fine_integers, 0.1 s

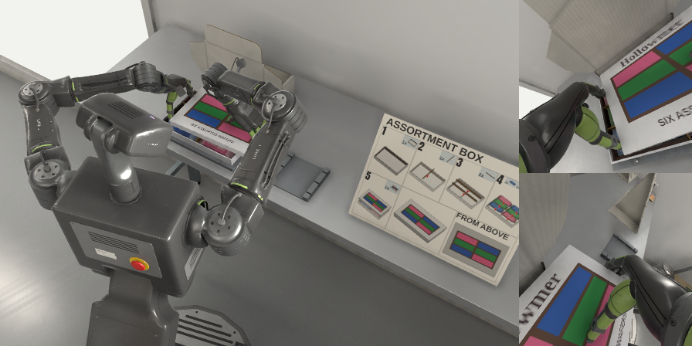R 514 -107 70, 12 8 -99, -19 -98 -11, 96, tips 13 -31 114, 26 98 126, 10 98 125, -11 97 121, -28 105 102. L 559 145 71, 3 1 -100, -98 17 -3, 96, tips 16 9 123, 24 -100 126, 6 -107 125, -10 -41 66, -22 -39 59. Base. Camera -622 -559 1329, 60 23 -76, 32 -95 -3
51446,-10679,7046,-30252,3075,-1657,9600,1289,-3079,11390,2554,9802,12600,975,9833,12533,-1104,9744,12123,-2820,10459,10209,55945,14527,7126,-19998,23805,-230,9600,1606,933,12280,2355,-9971,12576,606,-10677,12539,-1020,-4059,6584,-2163,-3866,5936,0,0,0

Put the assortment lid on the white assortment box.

51728,-7675,6943,-29754,3347,-1256,9600,1289,-3127,11364,2354,8702,12700,375,8933,12833,-1099,9214,12188,-2816,10434,10224,56250,16319,7803,-19602,24194,371,9537,1806,833,12280,2958,-9708,12660,612,-10687,12538,-1024,-4070,6543,-2133,-3861,5940,1,4,-3
